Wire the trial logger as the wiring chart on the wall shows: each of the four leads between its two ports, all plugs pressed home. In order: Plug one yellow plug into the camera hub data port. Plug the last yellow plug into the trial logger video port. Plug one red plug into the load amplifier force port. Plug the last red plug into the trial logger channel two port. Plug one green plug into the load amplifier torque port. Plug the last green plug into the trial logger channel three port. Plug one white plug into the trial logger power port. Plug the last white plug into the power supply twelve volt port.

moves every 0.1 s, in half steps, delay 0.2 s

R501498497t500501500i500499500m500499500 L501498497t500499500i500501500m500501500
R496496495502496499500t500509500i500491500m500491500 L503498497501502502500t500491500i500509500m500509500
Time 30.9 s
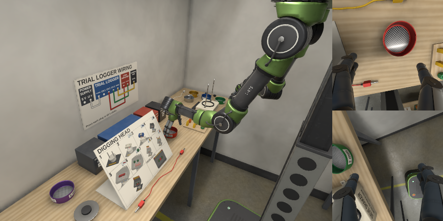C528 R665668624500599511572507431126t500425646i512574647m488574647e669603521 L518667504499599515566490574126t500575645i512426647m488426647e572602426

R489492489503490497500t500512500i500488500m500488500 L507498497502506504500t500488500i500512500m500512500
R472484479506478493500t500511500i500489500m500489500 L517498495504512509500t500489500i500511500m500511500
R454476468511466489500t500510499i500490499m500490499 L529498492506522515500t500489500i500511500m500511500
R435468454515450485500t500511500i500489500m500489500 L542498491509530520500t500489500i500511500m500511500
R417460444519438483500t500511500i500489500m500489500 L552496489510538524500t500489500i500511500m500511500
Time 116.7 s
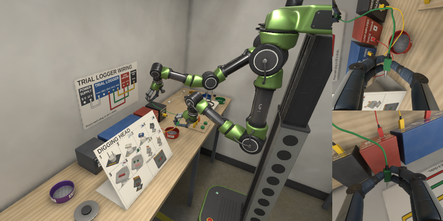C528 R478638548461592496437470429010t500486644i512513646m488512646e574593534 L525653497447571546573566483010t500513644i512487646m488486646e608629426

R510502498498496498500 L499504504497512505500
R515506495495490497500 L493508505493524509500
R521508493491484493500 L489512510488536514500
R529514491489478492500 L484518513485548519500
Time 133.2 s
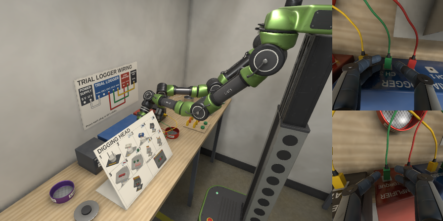C528 R494671544479596483459475412030t500476646i512523646m488523646e585605534 L468671499491600504450499414029t500524646i512477646m488478647e554609463

R555448515492522515500 L561460525508476497500
R566456522491532520500 L570472535514466500500
R572464531490542524500 L575480541521456505500
R571470537490548526500 L573486539530450509500
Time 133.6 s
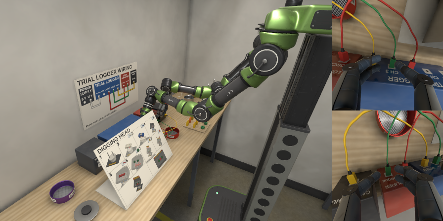C528 R501663546471594482453470417030t500476646i512523646m488523646e595613535 L476665502492599507459503409030t500524646i512477646m488477647e558612463

R565476540492552528500 L566488534537446516500
R559480541494554527500 L555488526542444520500
R555484542496556527500 L547486515544444523500
R551486542496556525500 L541484504546444523500
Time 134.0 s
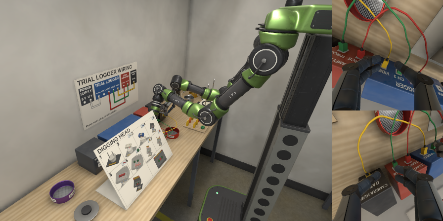C528 R510659552454588487438458433030t500476646i512523646m488523646e609621536 L485663508481596520484517403030t500524646i512477646m488477647e566617460

R550488545496556525500 L537480492548444521500
R547488543496554525500 L536476482548444519500
R545488543496554525500 L533474477545444517500
R543490540496550523500 L530474473543448513500
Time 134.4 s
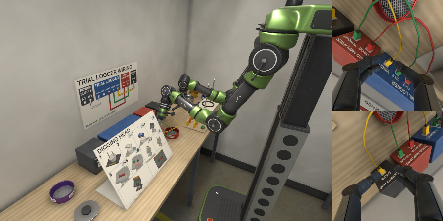C528 R517657559441581501428448454030t500476646i512523646m488523646e620625536 L491660509462586534509540409030t500524646i512477646m488477647e576623452

R538490536495546521500 L528476471538452512500
R533492531497540519500 L522478474534460509500
R528492526496532515500 L519482479528468508500
R521494517498522511500 L514486484519478505500
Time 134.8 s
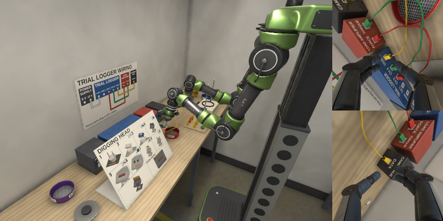C528 R523655565434574515425438474030t500476646i512523646m488523646e628627535 L495656505446575539528559424030t500524646i512477646m488477647e585626444

hold
R507498505 L505494495506494501500
R504500501500504502500
hold
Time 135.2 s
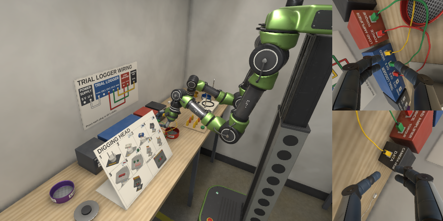C528 R525654568433571520426435482030t500476646i512523646m488523646e631627535 L496654503441571539533565432030t500524646i512477646m488477647e588627441

hold
R502498498500500500500
R502494500 L502494500
R502480500e496482501 L502482500e498482502
R500462500e498464500 L502464500e498464502
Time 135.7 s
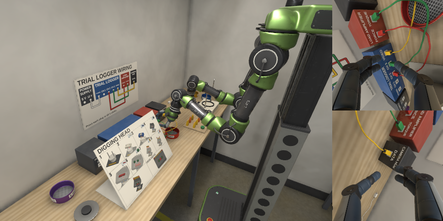C528 R526655568432571521426435483030t500476646i512523646m488523646e631628535 L496654503441571539534566433030t500524646i512477646m488477647e588627441

R500442500e496448501 L502444500e496448503
R502430498e494442501 L502430498e494442503
R502430498e496442501 L502430498e494440503
R502434498e496440501 L502434498e496440503
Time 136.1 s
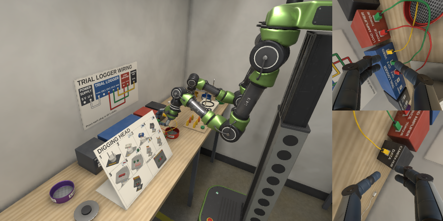C528 R525649568433571521426435483030t500476646i512523646m488523646e631621535 L496649503441571539534566432030t500524646i512477646m488477647e588622441

R502440500e498440500 L502440500e498440502
R502450500e502440500 L502450500e500440500
Re502454500 L502466500e500454500
hold
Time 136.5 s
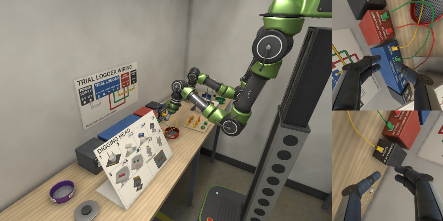C528 R525639568432571521426435483030t500476646i512523646m488523646e631613535 L496639503441570539533566433030t500524646i512477646m488477647e588613442

hold
hold
hold
hold
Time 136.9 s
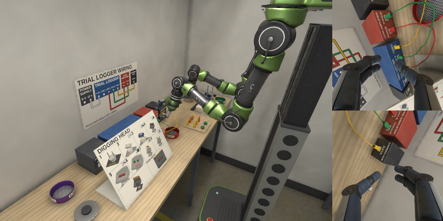C528 R525636568433571521426435483030t500476646i512523646m488523646e631609535 L496636503441571539534566432030t500524646i512477646m488477647e588609441

B500495500
B500487500
B501475500
B501465500
B502455499
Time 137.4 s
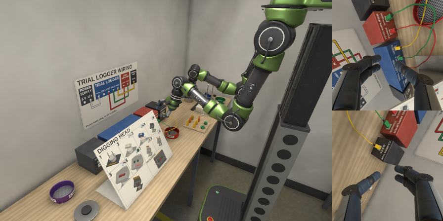C528 R527636571433571521426435483030t500476646i512523646m488523646e633609539 L497636506441570540534566433030t500524646i512477646m488477647e590609446

B502447499
B502441499
B502436500
B502434499
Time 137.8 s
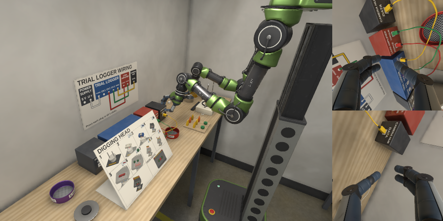C528 R536636592433571521426435483030t500476646i512523646m488523646e641609558 L506636527441571540533566432030t500524646i512477646m488477647e598609465

B502432499
B502433499
B502436499
R502498500 B502441499
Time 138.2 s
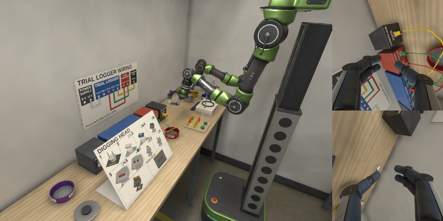C528 R547636617433571521426435483030t500476646i512523646m488523646e652609584 L517636552441571540533566432030t500524646i512477646m488477647e609609490

B501447499
B501454500
B501463500
B501474500
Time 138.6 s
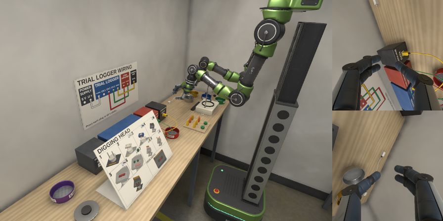C528 R556636639433571521426435484030t500476646i512523646m488523646e661609604 L526636574441571540533566432030t500524646i512477646m488477647e618609511

B500485500
B502493499
B509492496
B520485490
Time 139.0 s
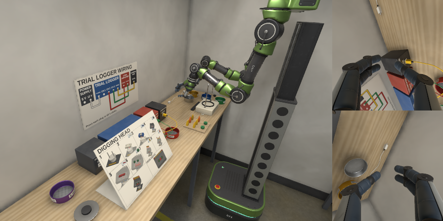C528 R559636646433571521426435484030t500476646i512523646m488523646e664609611 L529636581441571540533566432030t500524646i512477646m488477647e621609518

B532476485
B541468480
B547462478
B549460476
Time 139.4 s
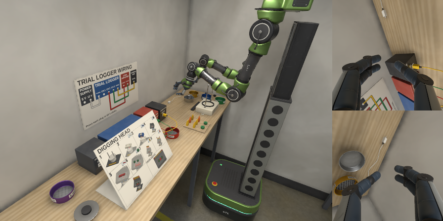C528 R556635661433570525426435486030t500476646i512523646m488523646e660609624 L524635597443570543530566431030t500524646i512477646m488477647e613609533

B548462477
B542467480
B534474484
B523482488
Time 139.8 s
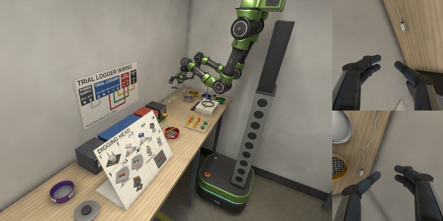C528 R553637694435571528425435491030t500476646i512523646m488523646e655609648 L516636632446571545526565429030t500524646i512477646m488477647e601609559

B512491494
hold
hold
hold
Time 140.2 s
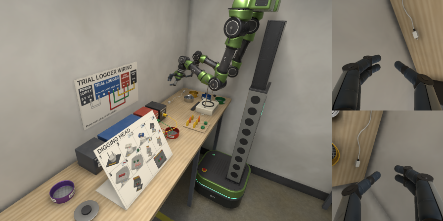C528 R553636703436571529425435493030t500476646i512523646m488523646e653609655 L515636642447571547524566428030t500524646i512477646m488477647e598609568

hold
hold
hold
hold
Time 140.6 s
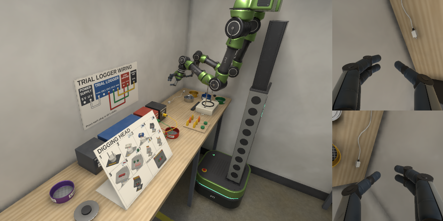C528 R552636701436571530425435493030t500476646i512523646m488523646e653609655 L515636641447570547524566429030t500524646i512477646m488477647e598609568

hold
hold
hold
hold
